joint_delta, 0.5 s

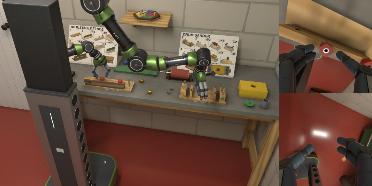R joints 87 27 78 20 -107 76, 98 -784 200, -31 -18 -93, -88 -32 35, 50, tips 0 -34 145, 12 33 147, -12 33 147. L joints -51 -6 102 16 -59 154, 322 -116 105, 1 0 -100, 29 -96 0, 48, tips 0 33 146, 12 -32 146, -12 -32 147. Torso joints 821. Base. Camera -1150 -707 1102, 79 17 -59, 21 -98 -1

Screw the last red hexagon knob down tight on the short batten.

R500500500500500500501t500500500i500500500m500500500 L500504477499520506500t500500500i500500500m500500500 B500500500
